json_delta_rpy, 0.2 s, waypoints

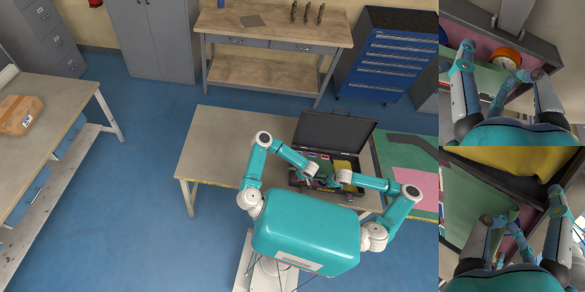R 409 -153 61, 34 3 -94, -91 26 -32, 0, tips 0 -13 123, 75 0 122, 0 -4 117, -76 0 122. L 401 18 60, 35 3 -94, -91 26 -33, 0, tips 0 13 122, 75 0 122, 0 2 118, -75 0 122. Base. Camera -424 270 1360, 55 17 -82, 31 -95 1

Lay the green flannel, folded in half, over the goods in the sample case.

{"right": {"position": {"x": -1.9, "y": -0.4, "z": -1.9}, "rotation": {"roll": 0.0, "pitch": 0.1, "yaw": -0.1}, "thumb": {"thumb_x": 0.0, "thumb_y": 27.1, "thumb_z": -20.5}, "index": {"index_x": 0.5, "index_y": 0.0, "index_z": -0.2}, "middle": {"middle_x": 0.0, "middle_y": -25.8, "middle_z": -26.5}, "ring": {"ring_x": 0.1, "ring_y": 0.0, "ring_z": 0.1}}, "left": {"position": {"x": -2.1, "y": 1.0, "z": -1.9}, "rotation": {"roll": 0.1, "pitch": 0.1, "yaw": 0.0}, "thumb": {"thumb_x": 0.0, "thumb_y": -26.5, "thumb_z": -20.4}, "index": {"index_x": 0.3, "index_y": 0.0, "index_z": 0.3}, "middle": {"middle_x": 0.0, "middle_y": 28.1, "middle_z": -29.0}, "ring": {"ring_x": -0.5, "ring_y": 0.0, "ring_z": 0.2}}, "base": {"forward": -0.2, "left": 0.0, "turn_left": 0.0}}
